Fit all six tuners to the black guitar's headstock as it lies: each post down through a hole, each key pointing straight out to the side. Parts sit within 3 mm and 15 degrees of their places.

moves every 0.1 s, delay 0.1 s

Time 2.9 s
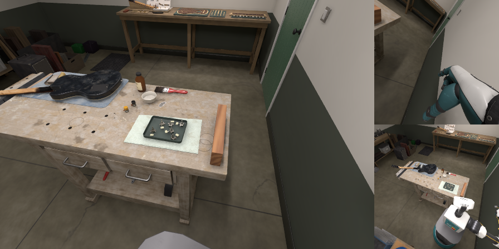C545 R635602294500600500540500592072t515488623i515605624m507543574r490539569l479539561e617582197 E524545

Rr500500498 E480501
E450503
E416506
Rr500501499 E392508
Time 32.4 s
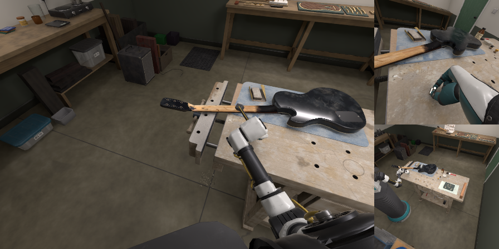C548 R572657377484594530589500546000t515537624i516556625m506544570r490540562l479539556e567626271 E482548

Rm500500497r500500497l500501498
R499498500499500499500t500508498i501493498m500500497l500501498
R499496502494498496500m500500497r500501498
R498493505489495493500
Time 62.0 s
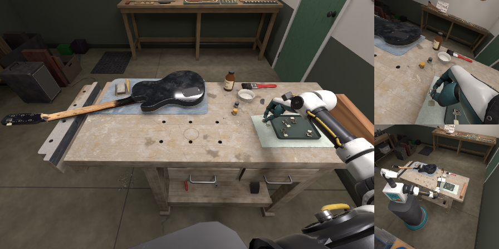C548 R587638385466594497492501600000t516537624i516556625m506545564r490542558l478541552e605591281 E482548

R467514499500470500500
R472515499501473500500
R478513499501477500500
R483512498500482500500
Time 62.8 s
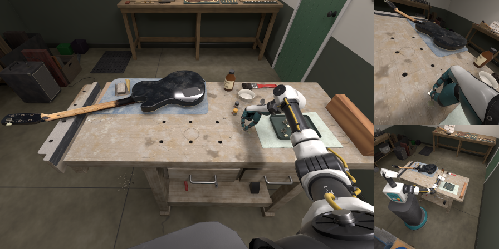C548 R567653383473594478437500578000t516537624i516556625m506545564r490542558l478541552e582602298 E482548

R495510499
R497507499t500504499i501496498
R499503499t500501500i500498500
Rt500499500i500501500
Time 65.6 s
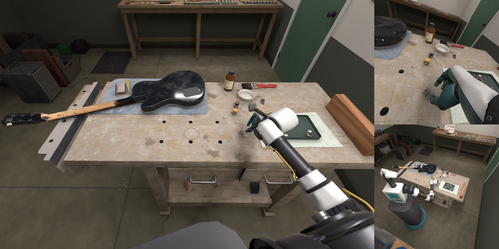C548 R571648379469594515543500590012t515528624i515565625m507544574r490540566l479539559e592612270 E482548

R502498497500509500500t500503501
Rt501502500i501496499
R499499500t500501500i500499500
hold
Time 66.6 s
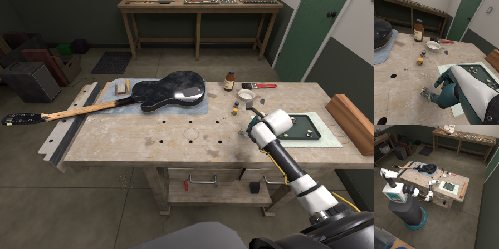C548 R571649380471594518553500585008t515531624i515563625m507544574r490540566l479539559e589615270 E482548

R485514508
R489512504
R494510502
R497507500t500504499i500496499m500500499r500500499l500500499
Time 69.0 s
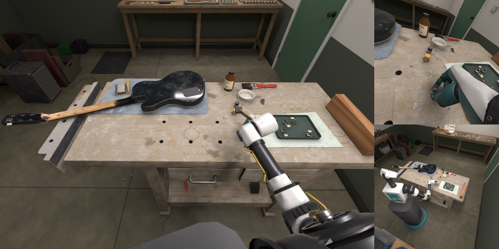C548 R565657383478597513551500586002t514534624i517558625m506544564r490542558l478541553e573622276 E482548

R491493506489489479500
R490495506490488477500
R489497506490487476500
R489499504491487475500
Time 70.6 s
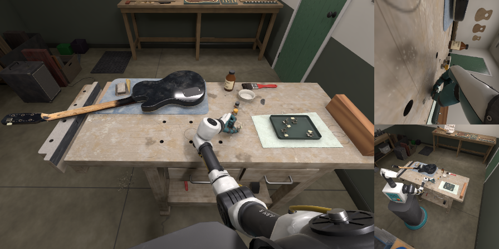C548 R558661386581559498502500600000t515536623i516557624m507543566r490542559l478541553e534625285 E482548

Rt500493501i499507501m500500504r500500505l500499503
Ri499504501m500500503r500500504
R500497499t500493500i499506500m500500502r500500502l500500502
R500492499500500502500t500493500i500507500m500500502r500500502
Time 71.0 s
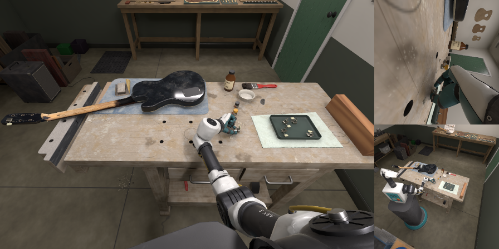C548 R558661386581559498502500600010t515529624i515565625m507543571r490541564l478540557e534625285 E482548

R501485498500500505500m500500502r500500502
R504483498501500513500m500500502r500499501l500500501
R506483498501501520500l500500501
R508484499500501526500
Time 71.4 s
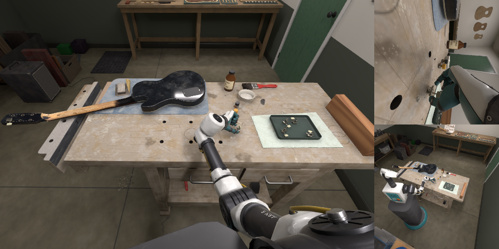C548 R559656386570571499502500600018t515523624i515571625m507543573r490540566l478539559e538625285 E482548

R510485499500500529500
R511487499501500531500
R512490498501500531500
R512492498501500531500
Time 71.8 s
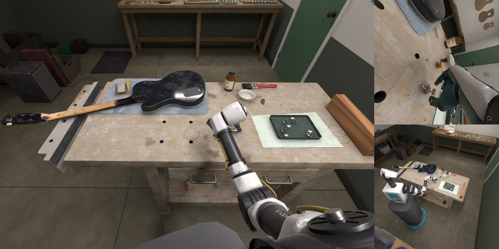C548 R562652386540592499502500600019t515523624i515571625m507543574r490540566l478539559e549625285 E482548

R513495498500500531500
R513496499500500532500
R513498499500500532500
R513501499500500532500
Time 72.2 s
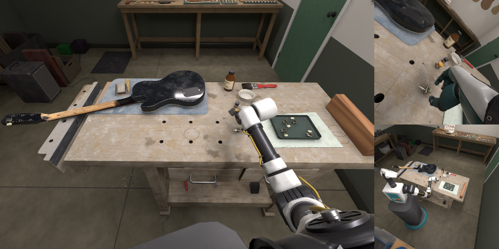C548 R566652386492600500501500600019t515523624i515571625m507543574r490540566l478539559e578616283 E482548

R513502499501500532500
R512504499501501531500
R511505500500501530500
R509506500500501528500
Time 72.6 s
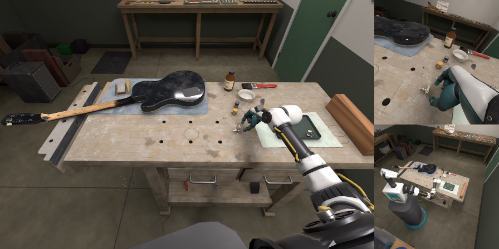C548 R569653386451587499501501600019t515523624i515571625m507543574r490540566l478539559e593606281 E482548

R508506500501501526500
R505506499501501522500
R503505499501501518500
R500502499500501511500
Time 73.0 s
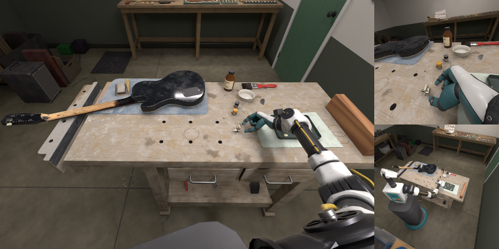C548 R570655386426567501501500600019t515523624i515571625m507543574r490540566l478539559e594603284 E482548

hold
hold
hold
hold
R496503502500494500500
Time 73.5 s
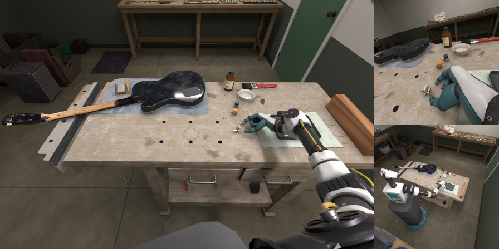C548 R570655386423564501502500600019t515523624i515571625m507543574r490540566l478539559e593603285 E482548

R492506505500490500500
R487507504500492500500
R486508500
R489507497
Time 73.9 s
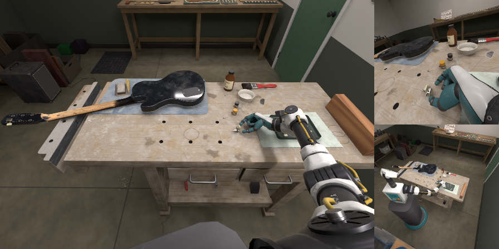C548 R567659387424564494492501600019t515523624i515571625m507543574r490540566l478539559e586604292 E482548

R493503497501500500500
R496501498
R497500499500500500500
hold
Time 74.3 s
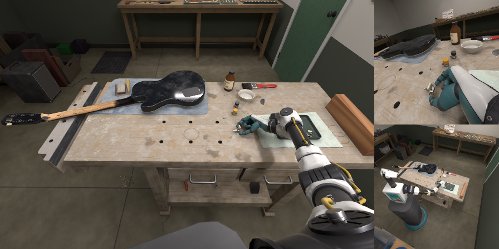C548 R565661387424564494492500600019t515523624i515571625m507543574r490540566l478539559e585605292 E482548

Rl501499501
hold
Rt500505500i499495500
hold
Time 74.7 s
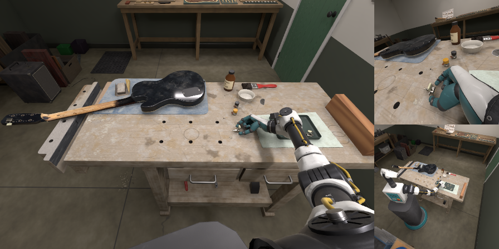C548 R565661387424564494492500600019t515523624i515570625m507543574r490540566l479539560e585605292 E482548

Ri500495500
Rt500504500i501494500
hold
Rt500499500i500497500
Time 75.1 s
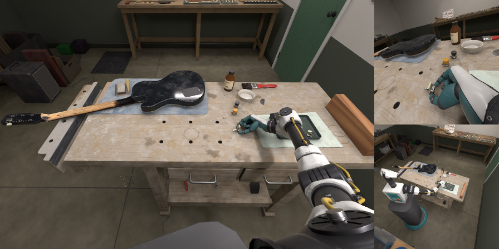C548 R565661387424565494492500600010t515528624i515564626m507543574r490540566l479539560e585605292 E482548

Rt500504499i500495499l500501499
Rt501510497i501490496m500500498r500501498l500500498
Rt502517495i503485494m500500497r500500497l500500497
Rt502518495m500500497r500500497
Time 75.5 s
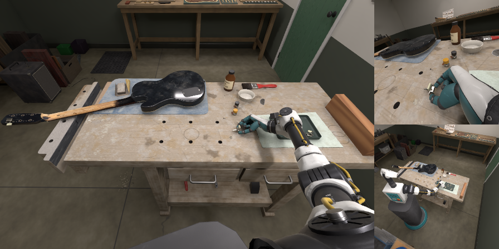C548 R565661387424564494492500600009t515528624i515561625m507543573r490540565l479539559e585605292 E482548

Ri502487496m500500497r500500497l501500497
Rm500500497r500500497
Rm500500497r500500497l500501498
Rm500500497r500500497l500500498
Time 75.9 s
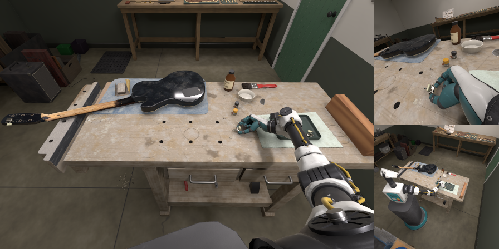C548 R565661387424564493492500600008t515529624i516561625m507544569r490540561l480539555e585605292 E482548

hold
Rm500500497r500501497l500501498
R498493499
R498483499
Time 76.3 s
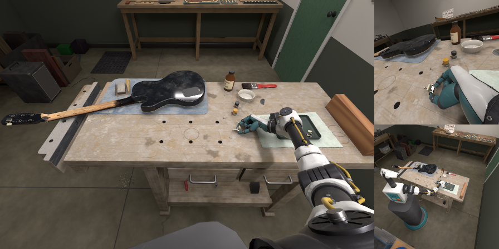C548 R564660387424564493492500600007t515530624i516561625m507544565r491541557l479540552e585605292 E482548

R494470501501500499500t501513496i502489496m500501498r499501499l500501499
R487461505502499498500t500507498i501493498
R481459508505497495500t500506499i501495499r499501499
R480464510510494490500t501507498i501492498r500502499l500501499
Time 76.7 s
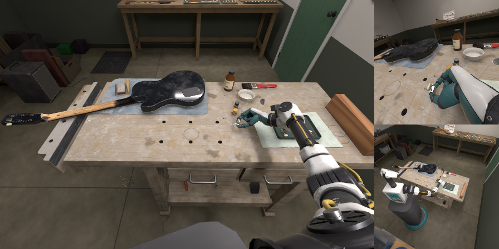C548 R560647389426567494490497599008t515530624i516562625m507545563r490541557l478541552e589604289 E482548

R477469511514491486500t501506498i501494498
R470470513517489482500r500501500
R465471515518489481500l500500501
R461474517519489480500
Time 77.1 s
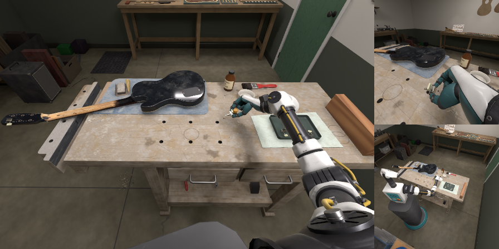C548 R552637394442581500476482595008t515530624i516562625m507545563r490543556l478542551e587605290 E482548

R459478518519488480500
R457482519519488480500
R458486518519488480500
R459489518519489480500
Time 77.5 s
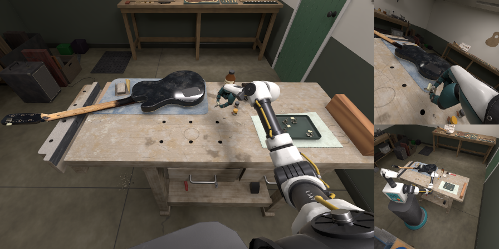C548 R536630403465592516454468583008t515530624i516562625m507545563r490543556l478542552e572610297 E482548

R461492517519489480500
R463494516519488480500t500507498i501493498
R467496514519488479500t500506499i500494499l501500500
R471497512520488479500
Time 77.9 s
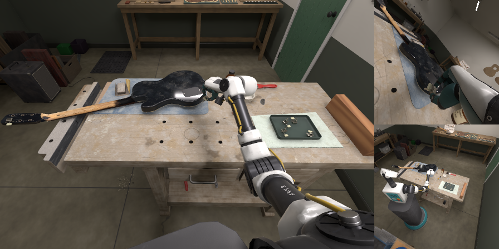C548 R521627412490591540429466561008t515530624i516562625m507545563r490543556l478542552e549612303 E482548

R476499508519489481500t501508498i501492498
R482499505517490483500t500507499
R489499502514491485500t500506499i501493498
R494499500512493487500
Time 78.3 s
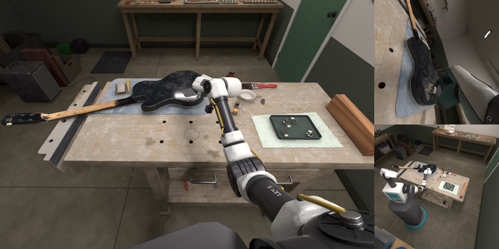C548 R514627416504580560413473542008t515530624i515562625m507545563r490543556l478542552e540614302 E482548

R497499498509495491500i501494498
R498498498
hold
hold
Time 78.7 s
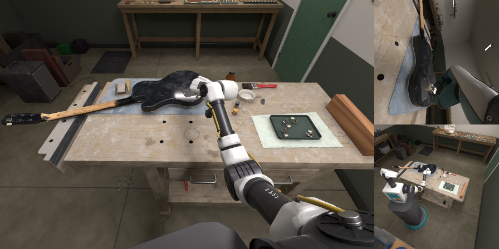C548 R513627416508574566410477536008t515530624i515562625m507545563r490543556l478542552e539615301 E482548

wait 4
R499497498
hold
hold
hold
B501502502
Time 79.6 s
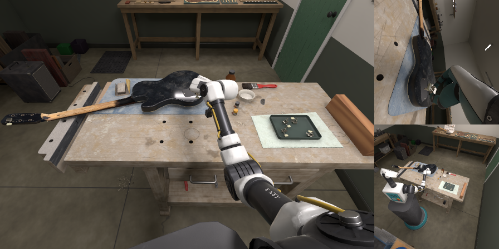C548 R513627416508575566410477536008t515530624i515562625m507545563r490543556l478542552e539615301 E482548

B506506510
B513513520
R496499500 B519521530
B525528540
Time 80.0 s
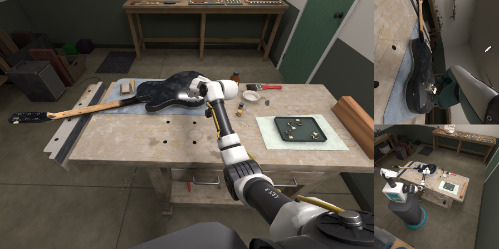C548 R512626416507574566410477536008t515530624i515562625m507545563r490543556l478542552e534615303 E482548

B530533549
B534538556
B537543561
B540547567
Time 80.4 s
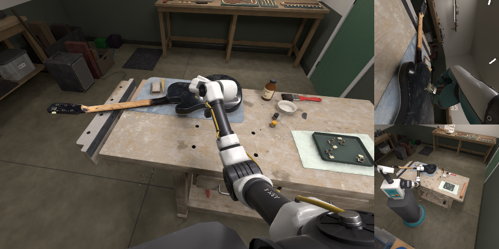C548 R512627415507575566410477536008t515530624i515562625m507545563r490543556l478542552e533615303 E482548

B541548569
B542549570
B543549571
B541547568
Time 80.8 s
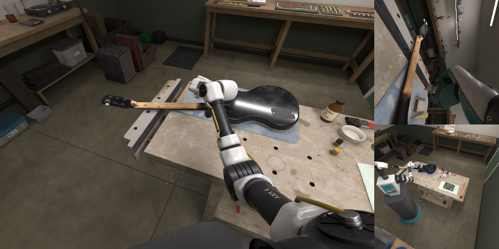C548 R513627415508575566410477536008t515530624i515562625m507545563r490543556l478542552e534615303 E482548

B539545565
B535540558
B531535551
B527531545
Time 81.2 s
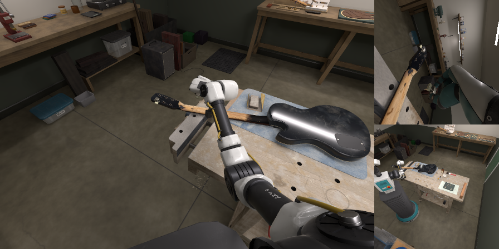C548 R514627415508575566410477536008t515530624i515562625m507545563r490543556l478542552e538615301 E482548

B521524536
B516517526
B509510515
hold
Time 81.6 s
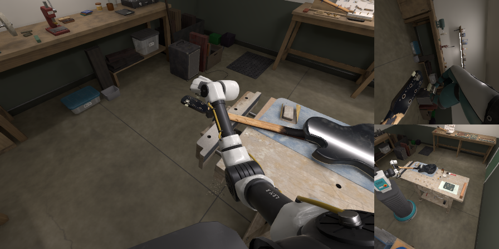C548 R515627415508575566410477536008t515530624i515562625m507545563r490543556l478542552e541615300 E482548

hold
hold
hold
R496499501
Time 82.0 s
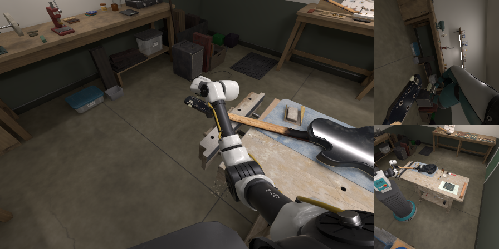C548 R514627416507574566410477536008t515530624i515562625m507545563r490543556l478542552e539615301 E482548

hold
hold
hold
hold
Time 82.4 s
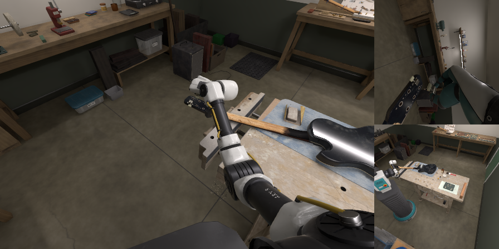C548 R513627416508575566410477536008t515530624i515562625m507545563r490543556l478542552e540615300 E482548

hold
hold
R501510499499498499500
R503522499498497498500
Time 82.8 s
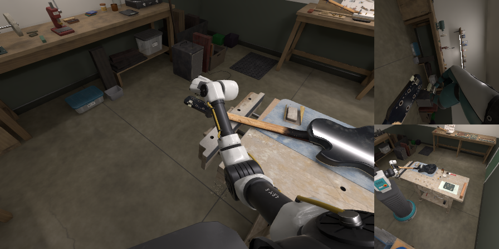C548 R513627416508575566410477536008t515530624i515562625m507545563r490543556l478542552e539615301 E482548

R504526499498497498500
R501521499
R499516499499499500500
R498512499
